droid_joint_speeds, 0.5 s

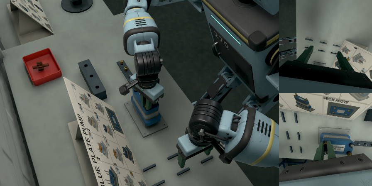R joints 126 1 -98 77 -77 84 56, 498 62 148, 1 1 -100, 31 -95 -1, 12. L joints 120 60 -82 106 97 -102 -42, 474 325 198, 0 0 -100, 100 1 0, 78. Torso joints 430. Base. Camera 774 598 992, -26 -55 -79, -90 44 -1

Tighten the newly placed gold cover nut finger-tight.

[0.08, -0.02, -0.12, 0.00, 0.11, -0.09, 2.21, 1.00, 0.00, 0.00, 0.00, 0.00, 0.00, 0.00, 0.00, 0.29, 0.000, 0.000, 0.000, 0.000]
